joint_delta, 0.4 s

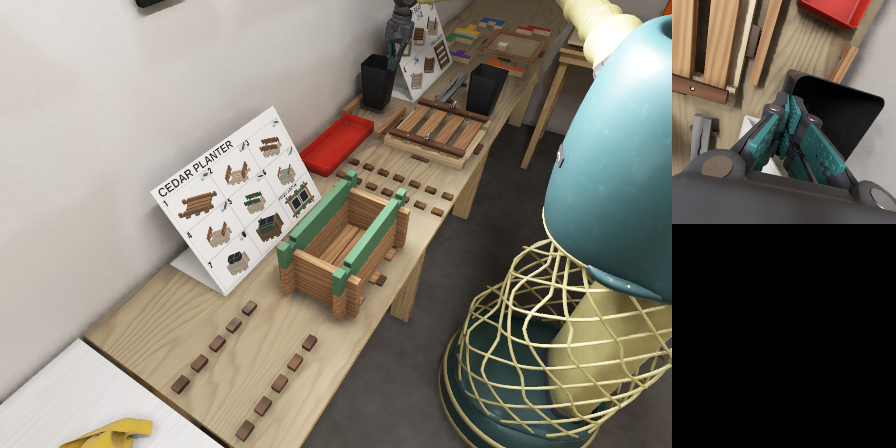R joints 120 75 57 102 93 81 -54, 689 -557 191, 8 -2 -100, 98 -19 8, 2. Torso joints 693. Camera 453 902 854, 21 -68 -71, -96 -29 0

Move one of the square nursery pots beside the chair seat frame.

R511495542555511546568498 T502
